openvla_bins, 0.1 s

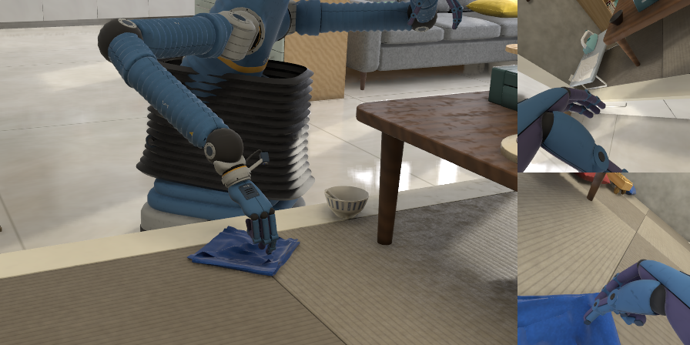R 11 162 1717, 12 91 40, 50 29 -82, 5, tips 17 28 144, 15 61 142, 6 35 82, -9 31 71. L 543 -467 2426, -2 95 32, -94 -13 31, 116, tips 15 27 139, 23 -111 142, 6 -111 142, -10 -112 137. Camera 749, 2 -95 -32

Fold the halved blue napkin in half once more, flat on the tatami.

128 128 128 128 128 128 8 128 128 128 128 128 128 128 128 128 128 128 128 128 128 128 128 128 128 255 128 128 128 128 128 128 128 128 128 128 128 128
